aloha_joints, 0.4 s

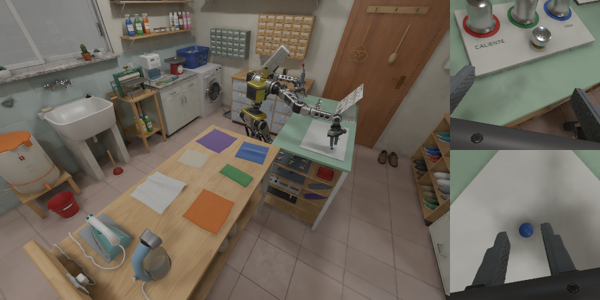R joints 101 115 -100 52 -103 74 37, 54 -822 906, -4 -27 -96, -99 14 0, 37. L joints 84 5 -92 56 -48 54 115, 519 -142 952, -11 -77 -63, -99 14 0, 110. Torso joints 392. Base. Camera -1332 -1322 1797, 44 64 -63, 83 -56 1
[1.466, 0.086, -1.613, 0.971, -0.846, 0.943, 2.013, 1.00, 1.769, 2.001, -1.745, 0.900, -1.803, 1.298, 0.643, 0.33, 0.392, 0.000, 0.000, 0.000]

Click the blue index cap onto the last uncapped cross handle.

[1.466, 0.086, -1.613, 0.970, -0.846, 0.943, 2.012, 1.00, 1.775, 1.998, -1.764, 0.891, -1.797, 1.283, 0.641, 0.33, 0.392, 0.000, 0.000, 0.000]
